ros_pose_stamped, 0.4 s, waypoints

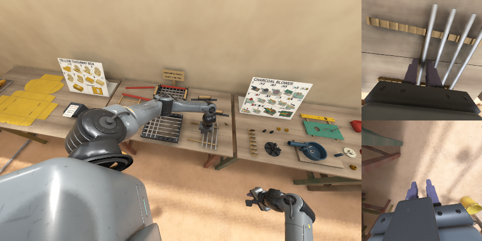R 554 -129 875, 0 -1 -100, 0 -100 1, 24. L 500 356 846, 1 0 -100, 82 -58 1, 24. Base. Head 68 60. Camera 185 62 1710, 19 46 -87, 93 -37 0
right_pose: {position: {x: 0.5543, y: -0.1292, z: 0.8745}, orientation: {x: 1.000, y: 0.000, z: 0.001, w: 0.003}}
right_gripper: {position: 0.0239}
left_pose: {position: {x: 0.4998, y: 0.3564, z: 0.8462}, orientation: {x: 0.887, y: 0.461, z: 0.002, w: 0.003}}
left_gripper: {position: 0.0240}
base: {forward: 0.0000, left: 0.0000, turn_left: 0.000}
head: {pan: 1.187, tilt: 1.048}

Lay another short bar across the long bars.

right_pose: {position: {x: 0.5547, y: -0.1289, z: 0.8746}, orientation: {x: 1.000, y: 0.000, z: 0.000, w: 0.001}}
left_pose: {position: {x: 0.4999, y: 0.3563, z: 0.8483}, orientation: {x: 0.885, y: 0.465, z: 0.001, w: 0.000}}
left_gripper: {position: 0.0000}
